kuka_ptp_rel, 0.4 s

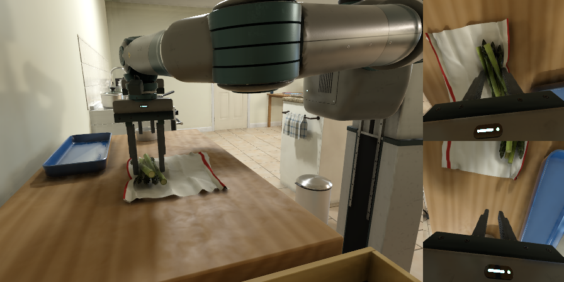R joints 88 24 -85 85 -92 95 -40, 671 -105 71, 0 -1 -100, 98 19 0, 28. L joints 83 32 -84 96 84 -93 -17, 633 150 26, 0 1 -100, 99 16 0, 50. Torso joints 681. Base. Camera 539 742 235, -10 -96 -24, -99 11 -2

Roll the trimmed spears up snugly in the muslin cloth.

L: PTP_REL {A1 -0.02, A2 -0.07, A3 -0.01, A4 -0.17, A5 0.03, A6 0.00, A7 -0.09}
L: GRIP(40.2)
